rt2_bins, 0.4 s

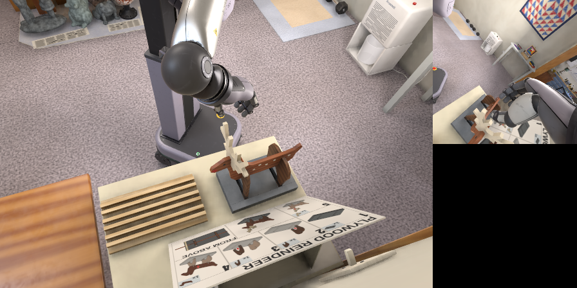R 318 -464 341, -5 6 -100, 60 80 1, 26, tips 12 19 104, 18 58 106, 4 59 105, -10 59 102. Base. Camera 427 -809 794, -19 48 -85, 91 42 4

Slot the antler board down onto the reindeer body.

0 121 134 128 128 128 128 172 128 128 128 128 128 128 127 128 128 128 128 128 128 128 128
